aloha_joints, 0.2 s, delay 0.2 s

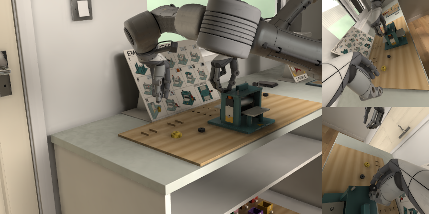R joints 117 43 -110 115 81 -26 47, 586 72 913, 0 -1 -100, 51 86 -1, 15, tips 16 35 134, 25 67 135, 6 65 135, -11 47 60. L joints 101 97 -94 107 131 -57 -39, 567 404 957, 0 0 -100, -50 87 -1, 29, tips 15 -28 134, 25 -74 135, 7 -74 135, -12 -74 131. Torso joints 555. Base. Camera -283 1229 1281, 69 -67 -29, -70 -71 -3
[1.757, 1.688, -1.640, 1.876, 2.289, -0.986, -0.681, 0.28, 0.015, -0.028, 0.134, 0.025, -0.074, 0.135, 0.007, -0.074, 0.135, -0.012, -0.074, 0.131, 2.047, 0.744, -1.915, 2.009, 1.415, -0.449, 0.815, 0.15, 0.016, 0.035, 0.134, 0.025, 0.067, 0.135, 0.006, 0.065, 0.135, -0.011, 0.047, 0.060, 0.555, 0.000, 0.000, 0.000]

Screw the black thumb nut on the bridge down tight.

[1.757, 1.687, -1.639, 1.874, 2.290, -0.989, -0.682, 0.28, 0.015, -0.029, 0.134, 0.025, -0.074, 0.135, 0.007, -0.075, 0.135, -0.012, -0.074, 0.131, 2.000, 0.669, -1.802, 2.088, 1.105, -1.016, 1.768, 0.00, 0.016, 0.051, 0.129, 0.024, 0.057, 0.132, 0.006, 0.058, 0.131, -0.011, 0.047, 0.060, 0.555, 0.000, 0.000, 0.000]
